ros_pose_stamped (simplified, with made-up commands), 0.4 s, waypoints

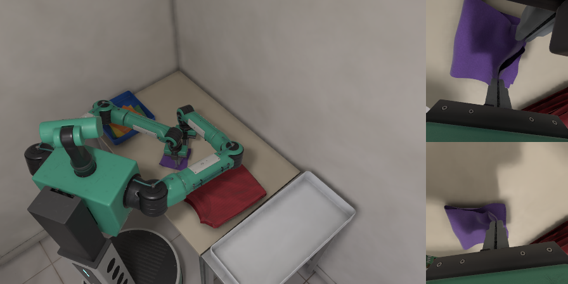R 561 -154 52, -29 -6 -96, 20 -98 0, 2. L 461 -151 46, 1 -1 -100, 21 -98 1, 2. Base. Camera -449 -680 1543, 58 21 -79, 34 -94 0
right_pose: {position: {x: 0.5609, y: -0.1539, z: 0.0518}, orientation: {x: 0.984, y: 0.101, z: -0.148, w: 0.013}}
right_gripper: {position: 0.0019}
left_pose: {position: {x: 0.4606, y: -0.1508, z: 0.0460}, orientation: {x: 0.994, y: 0.105, z: 0.003, w: 0.004}}
left_gripper: {position: 0.0021}
base: {forward: 0.0000, left: 0.0000, turn_left: 0.000}

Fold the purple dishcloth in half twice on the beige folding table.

right_pose: {position: {x: 0.5604, y: -0.1314, z: 0.0727}, orientation: {x: 0.984, y: 0.097, z: -0.149, w: 0.016}}
right_gripper: {position: 0.0000}
left_pose: {position: {x: 0.4570, y: -0.1320, z: 0.0662}, orientation: {x: 0.994, y: 0.105, z: -0.003, w: 0.001}}
left_gripper: {position: 0.0011}
